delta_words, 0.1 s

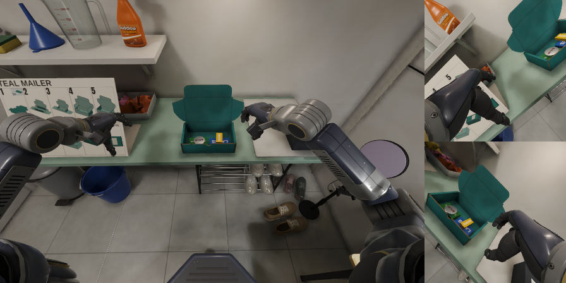R 131 403 417, -9 96 26, -33 -27 91, 59, tips 15 9 124, 24 83 125, 7 84 125, -10 40 66, -22 39 60. L -310 415 383, 4 97 22, -18 22 -96, 96, tips 15 10 124, 23 -103 125, 6 -105 125, -10 -40 66, -21 -39 60. Base. Head 0 49. Camera 559, 0 75 66, 100 0 0

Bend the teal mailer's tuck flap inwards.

R left 35 up 31 away 21 tipaway 3 cw 3 tipleft 1 close 23t500512500i500488500m500488500r500500500l500500500 L right 44 down 8 away 20 tipnear 4 ccw 5 close 24t500485501i500513500m500512500r500500499l500500500 B500500500
